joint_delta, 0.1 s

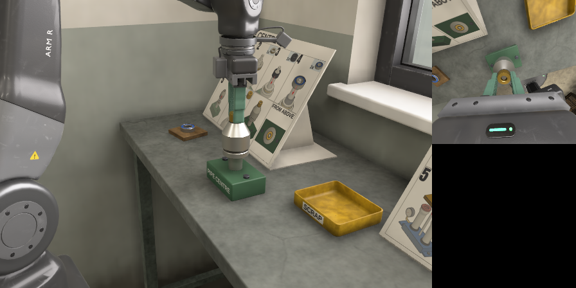R joints -18 25 85 0 71 -138, 516 81 161, 0 0 -100, -41 -91 0, 27. Torso joints 380. Base. Camera 28 -523 425, 54 74 -39, 81 -59 0

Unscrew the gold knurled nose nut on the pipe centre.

R499502499499501331473 B500500500
